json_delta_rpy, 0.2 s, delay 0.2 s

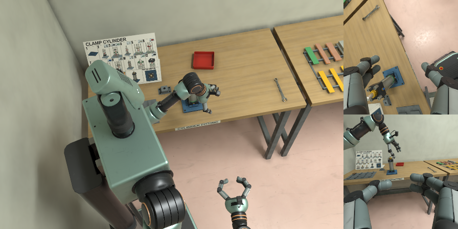R 384 -118 1082, 34 94 -3, 94 -34 0, 34, tips 0 -26 129, 12 25 131, -12 25 131. L 487 260 1102, 44 4 -90, -62 -71 -34, 90, tips 0 54 145, 12 -53 147, -12 -53 146. Base. Camera 68 -492 2317, 14 53 -84, 92 -39 -9

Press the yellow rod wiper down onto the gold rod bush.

{"done": true}
